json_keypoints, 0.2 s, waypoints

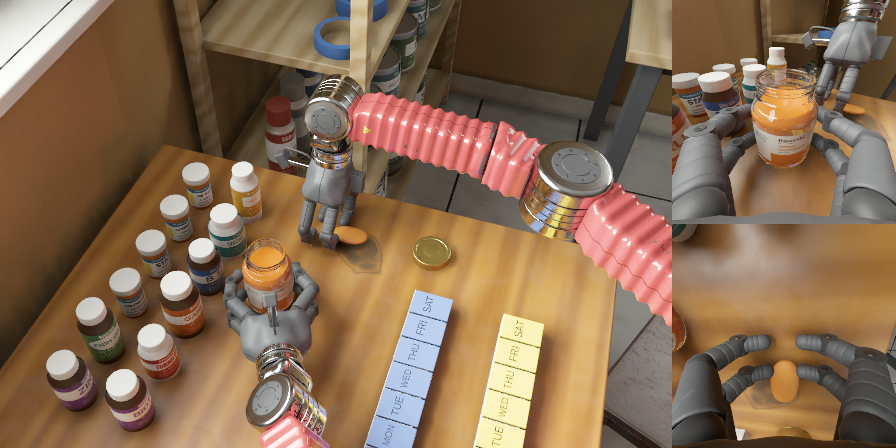R 719 -445 -1, 1 13 -99, -5 -99 -13, 23, tips 19 -20 131, 18 19 130, -18 21 130, -18 -19 131. L 754 -290 48, 46 -86 -22, -88 -47 0, 63, tips 18 39 146, 18 -39 147, -18 -38 146, -18 38 146. Camera 464 259 885, 21 -62 -76, -95 -32 0
{"right": {"points": [718.5, -460.8, 118.0, 720.5, -423.3, 2.1, 718.5, -466.2, -3.8], "thumb": [18.5, -20.2, 130.9], "index": [18.4, 19.1, 129.8], "middle": [-18.4, 20.7, 129.6], "ring": [-18.4, -19.3, 131.0]}, "left": {"points": [699.0, -186.5, 74.5, 717.9, -309.1, 47.7, 790.6, -270.1, 47.7], "thumb": [18.4, 39.2, 146.0], "index": [18.4, -39.3, 146.6], "middle": [-18.4, -38.2, 146.2], "ring": [-18.4, 38.2, 146.4]}}

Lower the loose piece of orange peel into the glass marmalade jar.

{"right": {"points": [718.8, -459.4, 114.1, 720.4, -424.8, -2.2, 718.9, -461.4, -7.3], "thumb": [18.5, -16.7, 130.9], "index": [18.4, 15.1, 130.8], "middle": [-18.4, 22.0, 130.4], "ring": [-18.4, -19.2, 130.3]}, "left": {"points": [699.3, -186.6, 74.5, 724.8, -305.7, 47.9, 784.4, -273.8, 48.0], "thumb": [18.4, 2.6, 134.4], "index": [18.4, 10.6, 125.6], "middle": [-18.4, 9.9, 126.8], "ring": [-18.4, -11.5, 125.9]}}
